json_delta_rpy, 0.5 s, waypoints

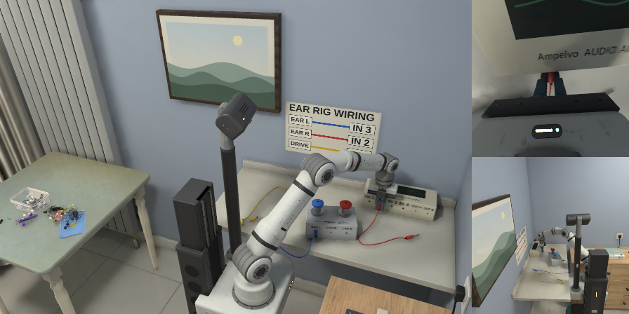R 439 511 44, 0 -1 -100, 100 -2 0, 13. Base. Camera 467 -901 1144, -37 76 -53, 91 40 -6

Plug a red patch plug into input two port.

{"arm": {"position": {"x": -0.3, "y": 13.2, "z": -1.0}, "rotation": {"roll": 0.3, "pitch": 0.0, "yaw": 0.1}, "grip": 0.00}, "base": {"forward": 0.3, "left": 0.0, "turn_left": 0.0}}
